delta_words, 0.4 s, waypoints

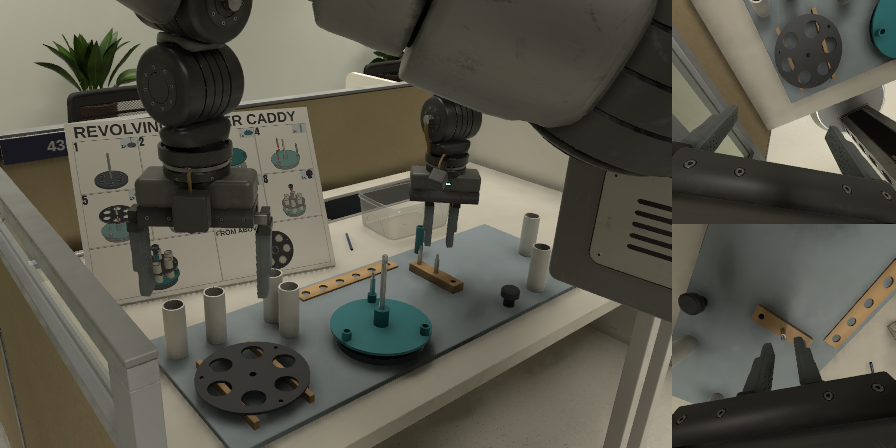R 186 430 953, 0 100 0, -100 0 9, 26. L -129 313 567, 0 100 0, 100 0 0, 110. Base. Camera 1268, 1 39 92, 100 -3 0

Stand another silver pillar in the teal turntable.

R right 1 down 31 near 2 ccw 1 L up 1 B500500499
